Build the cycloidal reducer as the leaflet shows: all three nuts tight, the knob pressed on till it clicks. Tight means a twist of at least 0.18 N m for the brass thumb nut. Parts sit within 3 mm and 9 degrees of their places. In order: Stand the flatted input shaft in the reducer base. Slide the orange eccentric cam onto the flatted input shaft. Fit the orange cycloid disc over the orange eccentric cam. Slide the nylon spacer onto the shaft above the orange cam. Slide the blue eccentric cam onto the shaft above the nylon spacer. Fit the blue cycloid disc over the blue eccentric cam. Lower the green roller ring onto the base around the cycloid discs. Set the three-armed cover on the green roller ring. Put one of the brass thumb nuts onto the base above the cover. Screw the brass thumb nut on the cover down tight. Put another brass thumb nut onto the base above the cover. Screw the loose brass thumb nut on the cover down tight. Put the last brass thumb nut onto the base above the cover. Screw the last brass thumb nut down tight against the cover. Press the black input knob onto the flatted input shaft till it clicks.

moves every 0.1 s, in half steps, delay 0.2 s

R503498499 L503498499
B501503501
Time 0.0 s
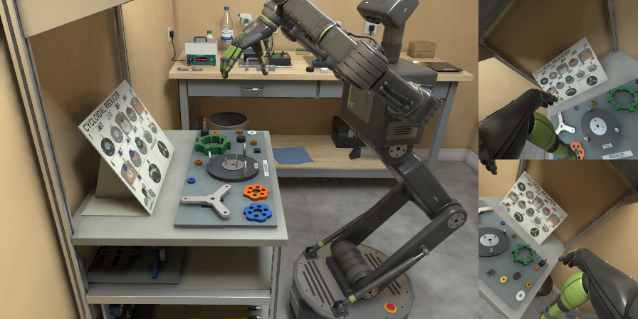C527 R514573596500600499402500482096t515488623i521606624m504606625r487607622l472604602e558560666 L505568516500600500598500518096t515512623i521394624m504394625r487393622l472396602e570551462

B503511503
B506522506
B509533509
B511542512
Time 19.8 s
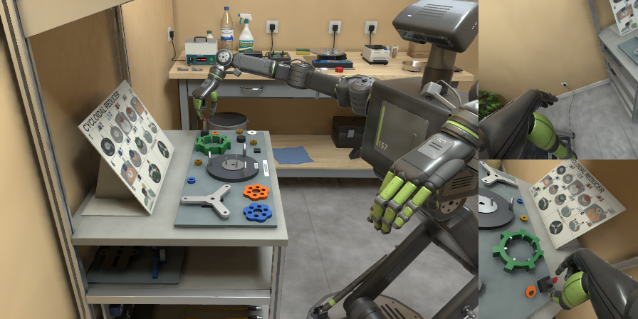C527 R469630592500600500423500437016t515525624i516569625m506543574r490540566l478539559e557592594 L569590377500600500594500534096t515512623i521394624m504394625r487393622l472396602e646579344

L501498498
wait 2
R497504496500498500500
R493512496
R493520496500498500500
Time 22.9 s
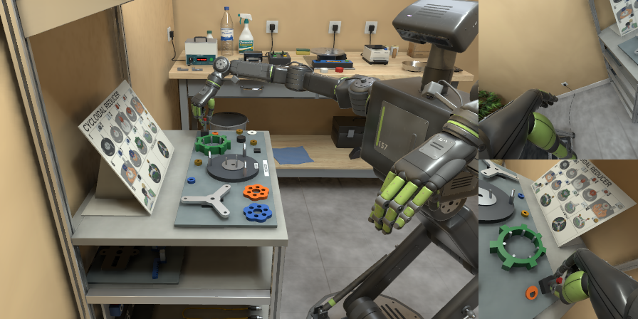C527 R467636591500600500424500436000t515535624i516556626m506543571r490540563l479539557e556594592 L569590377500600500594500534096t515512623i521394624m504394625r487393622l472396602e646579344

Rt503521492m500500497r500500497l500500498
hold
Rm500500497r500501497l500501498
hold
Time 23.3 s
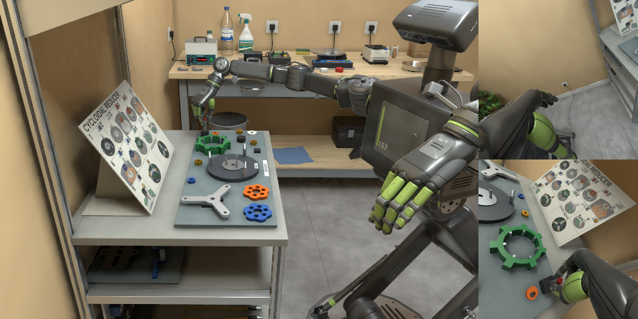C527 R467636591500600500424500435000t515535624i516556626m506544567r490540559l479540554e556594592 L569590377500600500594500534096t515512623i521394624m504394625r487393622l472396602e646579344

Rm500500497l500501498
Rr499501499
hold
Rm500501498r500501499
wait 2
R503490499r499501499
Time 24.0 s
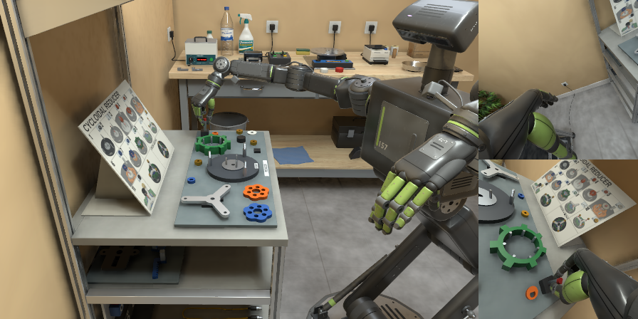C527 R467636591500600500424500436000t515535624i516556626m506545563r490542556l478541551e556594592 L569590377500600500594500534096t515512623i521394624m504394625r487393622l472396602e646579344

R501478498
R502462496
R505450491
R513448475502506501500
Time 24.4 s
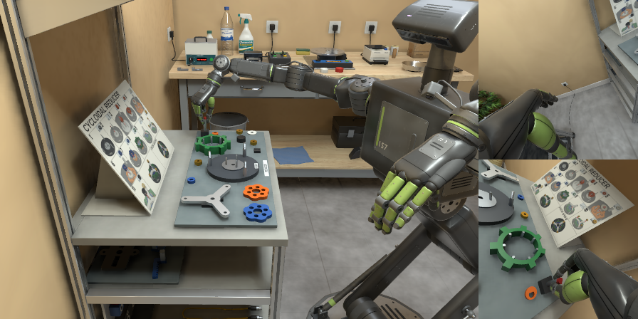C527 R467633591500600500424500436000t515535624i516556626m506545562r489543556l478541551e555593592 L569590377500600500594500534096t515512623i521394624m504394625r487393622l472396602e646579344

R518454457502512501500
R527470435500518500500
R536484415501522498500
R541492404501524498500
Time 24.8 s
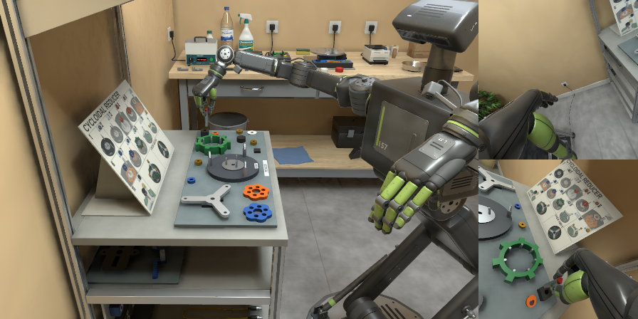C527 R471624582500600500418500442000t515535624i516556626m506545562r489543556l478541551e562590596 L569590377500600500594500534096t515512623i521394624m504394625r487393622l472396602e646579344

R541492400500526500500
R541494400500528500500t504521492r500501500
R541494400501528498500
R542494398501526498500
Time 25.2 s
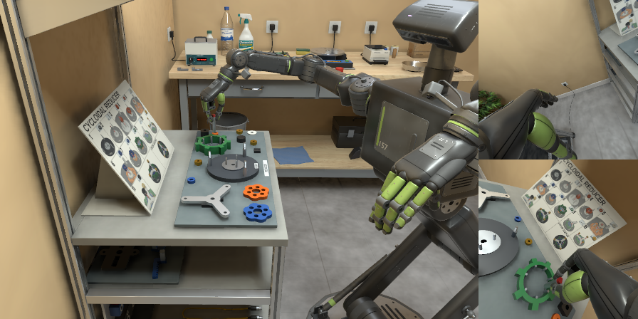C527 R480623561501600502409502459000t515535624i516556626m506545562r489543556l478541551e569587599 L570590377500600500594500534096t515512623i521394624m504394625r487393622l472396602e646579344

R541494400499526497500
R540494402499528497500
R540496402501528498500
R538504411500524500500
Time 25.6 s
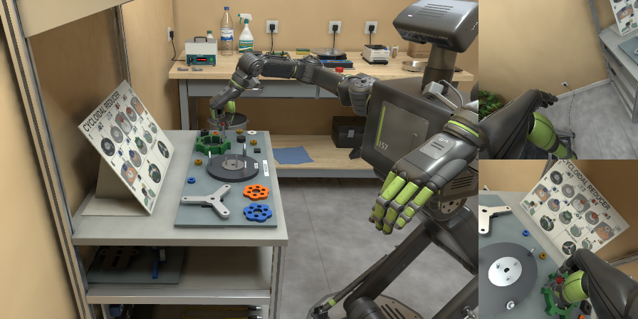C527 R489622539503600502402503479000t515535624i516556626m506545562r490543556l478541551e563590597 L570590377500600500594500534096t515512623i521394624m504394625r487393622l472396602e646579344

R530512425498520499500
R521522448499514497500
R514528469501510498500
R507526486
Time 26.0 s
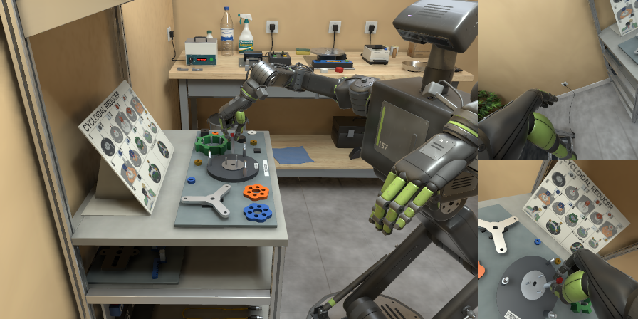C527 R496625522504600501400504494000t515535624i516556626m506545562r490543556l478541551e552595590 L569590377500600500594500534096t515512623i521394624m504394625r487393622l472396602e646579344

R505520496
R503510499
hold
hold
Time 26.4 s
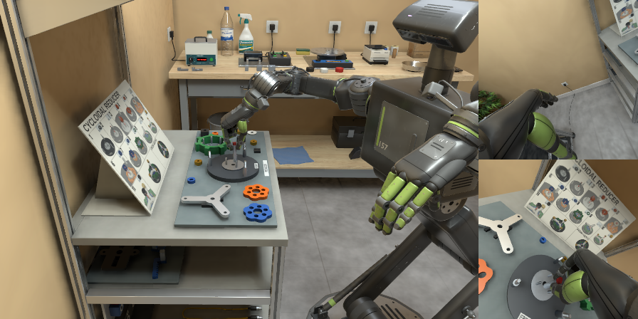C527 R497629520504600501400504496000t515535624i516556626m506545562r490543556l478541551e551597589 L569590377500600500594500534096t515512623i521394624m504394625r487393622l472396602e646579344

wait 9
R500500500
R499500502
hold
hold
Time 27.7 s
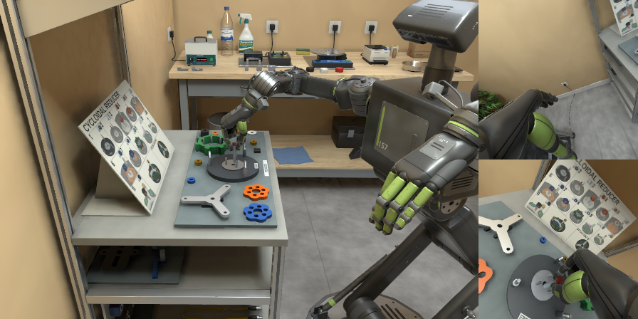C527 R497630520504600501400504496000t515535624i516556626m506545562r490543556l478541551e551597589 L569590377500600501594500534096t515512623i521394624m504394625r487393622l472396602e646579344

hold
R500500500499502502500
R497502501497508505500
R497502501499510506500
R498502499499510506500
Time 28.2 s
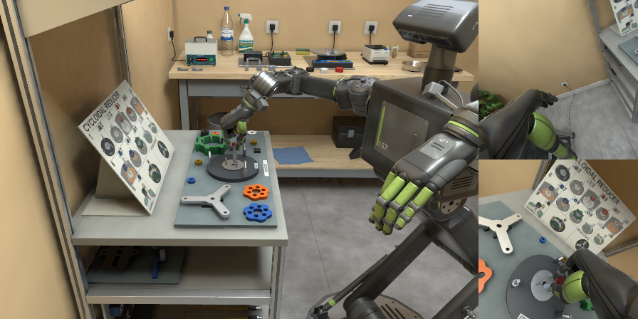C527 R496630521503600501400503497000t515535624i516556626m506545562r490543556l478541551e551597589 L569590377500600501594500534096t515512623i521394624m504394625r487393622l472396602e646579344

R498504499500508504500t505521492
R499508502
R502510501
R502510501
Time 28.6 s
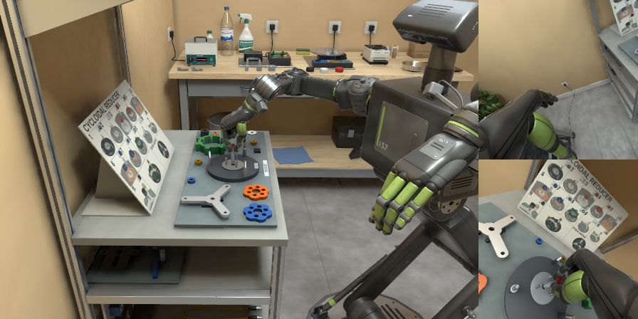C527 R495631520500600500400500504000t516535624i516556626m506545562r490543556l478541551e551598589 L569590377500600501594500534096t515512623i521394624m504394625r487393622l472396602e646579344

R502508501
R502508501
R500510500
R500510500
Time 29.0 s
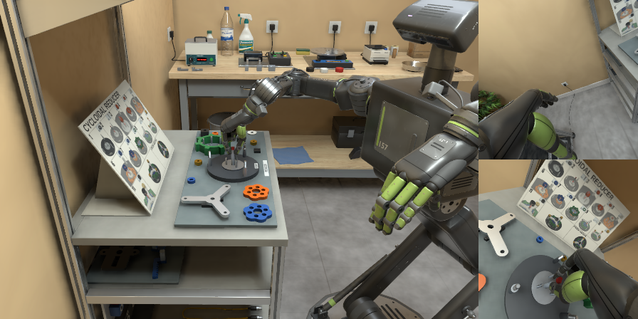C527 R495634521499600500400499504000t517536624i516556626m506545562r490543556l478541551e551598589 L569590377500600501594500534096t515512623i521394624m504394625r487393622l472396602e646579344

R500510500t502521492
R502508501
R502498501
hold
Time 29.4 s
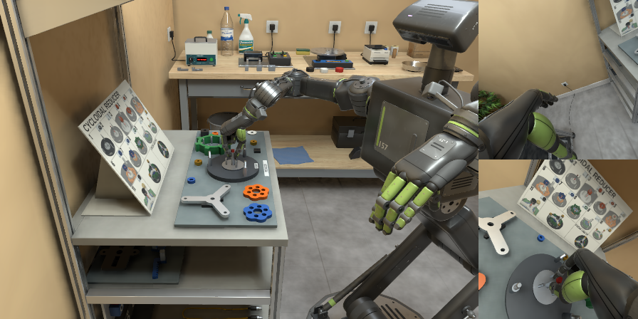C527 R495636521499600500400499504000t517536624i516556626m506545562r490543556l478541551e552598589 L570590377500600501594500534096t515512623i521394624m504394625r487393622l472396602e646579344

hold
hold
hold
hold
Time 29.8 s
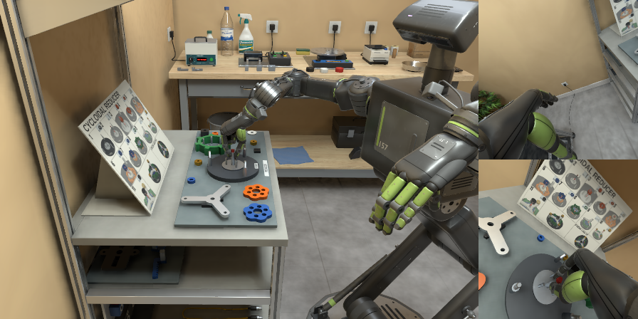C527 R495636521500600500400500504000t517536624i516556626m506545562r490543556l478541551e552598589 L569590377500600501594500534096t515512623i521394624m504394625r487393622l472396602e646579344

Rt501514495i503485494
Rt500504499i501496499
Rt500499500i499501500
Rt500497500i499503500
